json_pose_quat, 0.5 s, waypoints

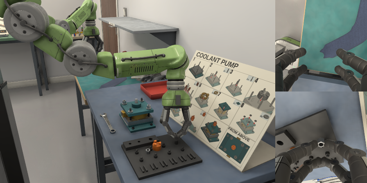R 589 -243 47, -5 -34 -94, 99 -14 0, 8, tips 18 -12 146, 18 12 146, -18 6 145, -18 -6 145. L 296 561 170, 0 0 -100, 92 39 0, 55, tips 19 35 146, 18 -36 146, -18 -35 147, -18 35 146. Base. Camera 369 -899 481, 13 92 -38, 99 -14 -1
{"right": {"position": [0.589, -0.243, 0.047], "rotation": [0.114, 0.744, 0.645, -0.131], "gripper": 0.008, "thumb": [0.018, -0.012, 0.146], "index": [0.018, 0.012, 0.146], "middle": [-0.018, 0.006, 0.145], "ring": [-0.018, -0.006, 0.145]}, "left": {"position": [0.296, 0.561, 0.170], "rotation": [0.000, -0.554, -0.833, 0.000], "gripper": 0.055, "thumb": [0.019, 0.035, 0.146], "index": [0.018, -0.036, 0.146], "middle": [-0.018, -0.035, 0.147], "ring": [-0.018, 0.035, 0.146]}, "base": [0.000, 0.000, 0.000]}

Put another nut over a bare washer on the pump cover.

{"right": {"position": [0.588, -0.244, 0.050], "gripper": 0.000, "thumb": [0.018, -0.005, 0.143], "index": [0.018, 0.003, 0.142], "middle": [-0.018, -0.002, 0.141], "ring": [-0.018, 0.002, 0.141]}}
